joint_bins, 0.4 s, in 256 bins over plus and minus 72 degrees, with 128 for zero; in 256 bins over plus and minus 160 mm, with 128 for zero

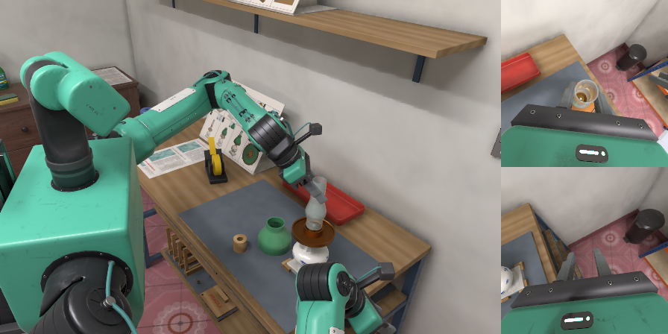R joints 47 45 -42 127 -146 93 52, 598 -222 168, 70 4 -71, 5 -100 0, 37. L joints 103 39 -88 122 65 -76 -111, 578 74 276, 63 -21 -75, -33 -95 0, 35. Torso joints 580. Camera 220 -636 821, 21 83 -52, 97 -24 1

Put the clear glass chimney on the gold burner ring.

128 128 128 128 128 128 128 86 125 128 126 129 124 129 130 70 128
